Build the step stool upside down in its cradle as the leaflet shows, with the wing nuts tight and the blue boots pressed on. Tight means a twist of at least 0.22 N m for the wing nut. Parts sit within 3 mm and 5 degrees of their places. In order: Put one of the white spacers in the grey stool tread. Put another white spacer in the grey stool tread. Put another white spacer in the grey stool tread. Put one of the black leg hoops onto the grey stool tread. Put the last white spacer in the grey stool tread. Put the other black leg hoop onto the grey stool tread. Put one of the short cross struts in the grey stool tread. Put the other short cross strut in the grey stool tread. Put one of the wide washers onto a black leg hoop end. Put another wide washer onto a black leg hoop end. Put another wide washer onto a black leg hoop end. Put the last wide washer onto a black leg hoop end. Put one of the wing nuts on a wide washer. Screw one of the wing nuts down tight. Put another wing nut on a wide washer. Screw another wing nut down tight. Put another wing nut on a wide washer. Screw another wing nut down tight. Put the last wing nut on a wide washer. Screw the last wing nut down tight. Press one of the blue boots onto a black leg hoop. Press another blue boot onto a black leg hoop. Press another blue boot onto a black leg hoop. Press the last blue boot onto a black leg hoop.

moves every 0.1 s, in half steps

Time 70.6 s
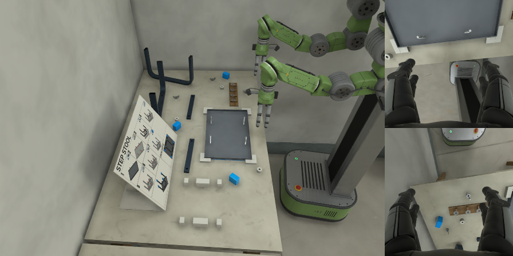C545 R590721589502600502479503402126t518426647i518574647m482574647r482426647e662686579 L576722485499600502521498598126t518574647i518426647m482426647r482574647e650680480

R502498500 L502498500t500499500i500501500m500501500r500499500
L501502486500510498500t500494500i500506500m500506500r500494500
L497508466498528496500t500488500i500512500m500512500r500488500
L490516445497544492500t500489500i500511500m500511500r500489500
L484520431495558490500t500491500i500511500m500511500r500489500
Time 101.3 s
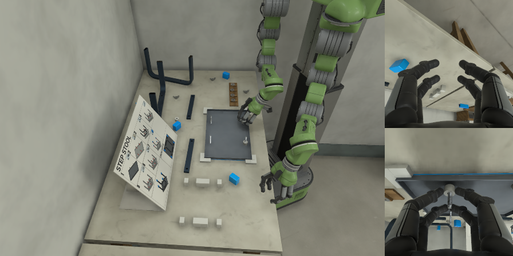C545 R556744506452587511489506401021t518483647i518520647m482508643r482492643e596708574 L566735388471594483548499413037t518527647i518473646m482474647r482527647e618701462

R444448504500516498500t500491500i500509499m500513502r500486502
R422456506498522496500t500489500i500511500m500518503r500482503
R406464507498524496500i500508500m500516503r500484503
R397472512498524496500m500510502r500490502
R395478518498524496500i500501500m500505501
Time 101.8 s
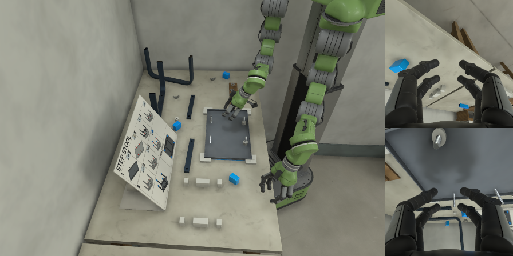C545 R535734508458589518471505404043t518471647i518530646m482527646r482473646e589703564 L566735388471594483548499413037t518527647i518473646m482474647r482527647e618701462

R397482518498524496500t500499500
R399486518496526496500
R397492518496526496500m500501500r500499500
R395496522496524496500
R396498526496524498500
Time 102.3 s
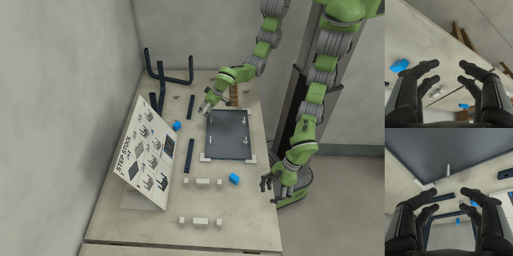C545 R507731512468592524450505414044t518470647i518530646m482529647r482471647e574698555 L566734388471594483548499413037t518527647i518473646m482474647r482527647e618701463

R398500530496524498500
R400506532494522498500
R400512530494522498500
R402518526494522498500
R409522521494520498500
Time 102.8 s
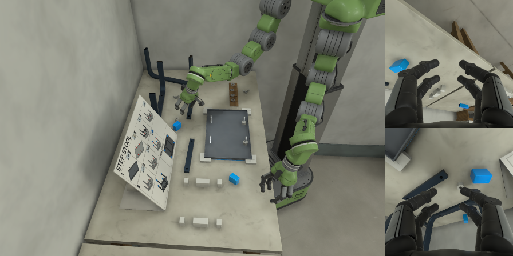C545 R481734520476593527433504426044t518470647i518530646m482530647r482470647e555692550 L566734388471594483548499413037t518527647i518473646m482474647r482527647e618701463

R429526514494514498500
R450522508496510500500
R474514502
R490508499
hold
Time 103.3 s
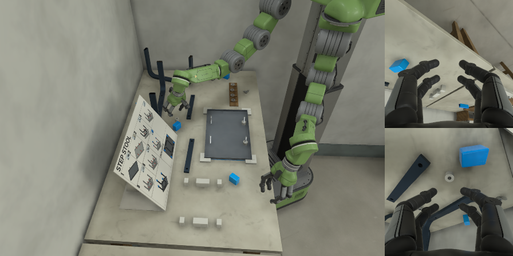C545 R468739521480594527427504432044t518470647i518530646m482530647r482470647e545686548 L566735388471594483548499413037t518527647i518473646m482474647r482527647e618701463

hold
hold
hold
R502520500498500500500
R504540498
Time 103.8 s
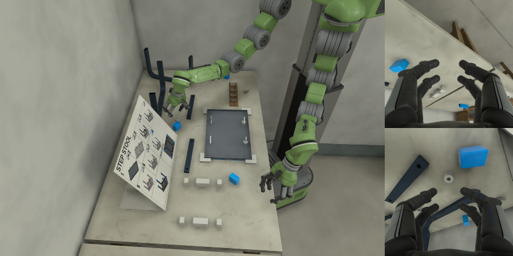C545 R468740521479594526427503432044t518470647i518530646m482530647r482470647e546687549 L566734388471594483548499413037t518527647i518473646m482474647r482527647e618701463

R504546500
R502538500
R502526502
R502514504
hold
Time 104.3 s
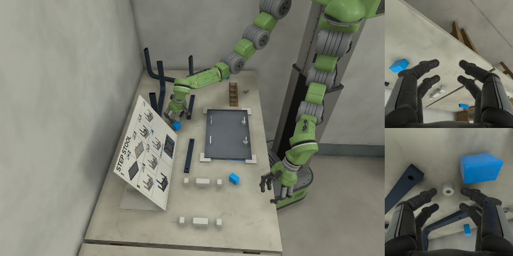C545 R469749520480594526427503432044t518470647i518530646m482530647r482470647e546688548 L566735388471594483548499413037t518527647i518473646m482474647r482527647e618701463

hold
hold
Rt500506500i500495500m500495500r500506500
Rt500511500i500489500m500489500r500511500
Rt500512500i500489500m500488500r500512500
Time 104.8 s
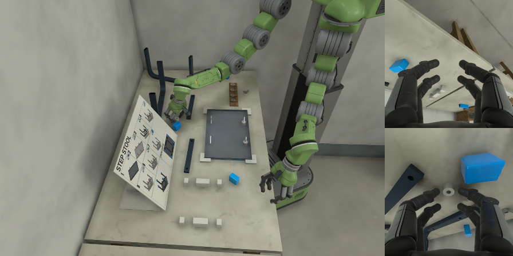C545 R469750520479594526427503432029t518478647i518523646m482523647r482477647e546688549 L566735388471594483548499413037t518527647i518473646m482474647r482527647e618701463

Rt500512500i500489500m500488500r500512500
Rt500505500i500490500m500495500r500505500
Rt500501500i500501500m500495500r500505500
Rt500504499i500496499m500497499r500503499
Rt500509496i500490496m500491496r500509496
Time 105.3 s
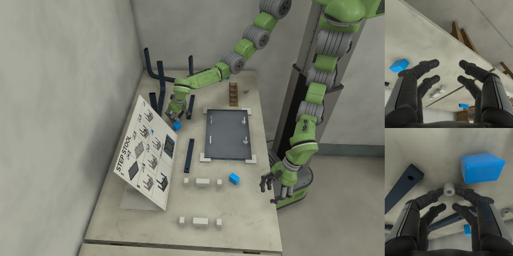C545 R469750521479594526427503432018t518484647i518519647m482513646r482487646e546688549 L566734388471594483548499413037t518527647i518473646m482474647r482527647e618701463

Rt500513495i500483494m500486494r500514494
Ri500482493m500487495r500513495
Rt500512495i500481492
hold
Ri500482493
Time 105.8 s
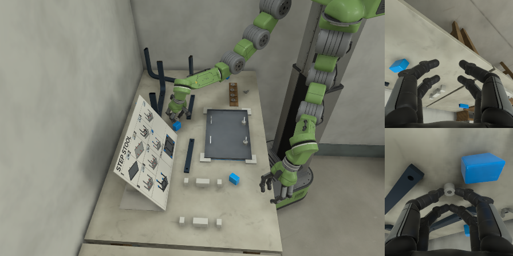C545 R469750521479594526427503432016t518485646i518518646m482506643r482494644e546688549 L566734388471594483548499413037t518527647i518473646m482474647r482527647e618701463

R502486502
R506466502500498500500
R520448498500492500500
R544440493500482500500
R567444487500470500500
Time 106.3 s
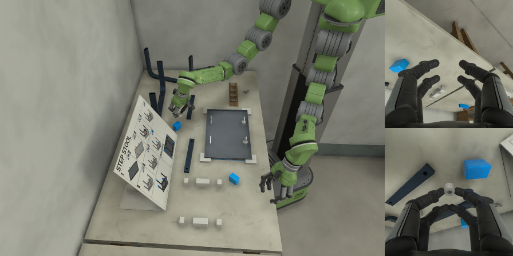C545 R474739519476594523434502425016t518486646i518518646m482506644r482494644e550690550 L566735388471594483548499412037t518527647i518473646m482474647r482527647e618701463

R587460485500460500500
R597474482502454500500e572530524 Le498502498
R601484480502454498500
R603486478502454498500
R603488478502454498500
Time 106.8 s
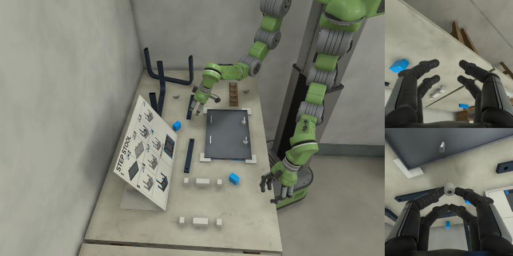C545 R499733513469594512470502405016t518486646i518518646m482506644r482494644e569699557 L566735388471594483548499412037t518527647i518473646m482474647r482527647e618701462

R591488481500458500500
R569490486500468500500
R544494493502480498500
R522498496502490498500
R508498497500496498500
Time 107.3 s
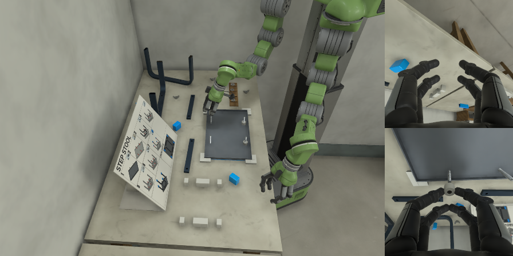C545 R512731510467594506490503400016t518486646i518518646m482506644r482494644e579702562 L566734388471594483548499413037t518527647i518473646m482474647r482527647e618701462

R502498500
hold
hold
hold
R502502504
R500506504
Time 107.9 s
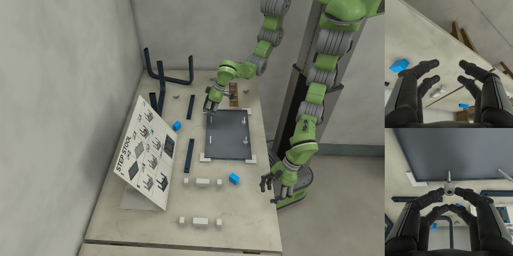C545 R512731509467594505491502400016t518486646i518518646m482506644r482494644e578702562 L566734388471594483548499413037t518527647i518473646m482474647r482527647e618701462

R500510504
R500510502
R502510502
R502508502
R502510504
